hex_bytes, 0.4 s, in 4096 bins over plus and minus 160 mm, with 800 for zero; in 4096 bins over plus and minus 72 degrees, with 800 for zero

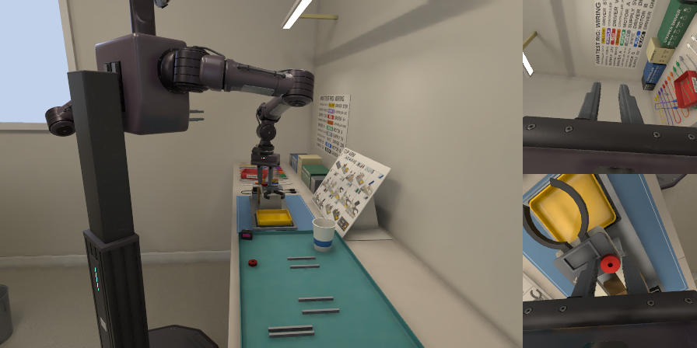R 21 341 1146, 0 100 0, -93 0 36, 33. L -293 91 1432, 89 -1 46, 0 100 0, 24. Base. Camera 1349, 0 26 97, 100 -2 0

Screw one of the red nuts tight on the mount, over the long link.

80D7FF7FC7FE7FE315B44800800800800800800C89800800800
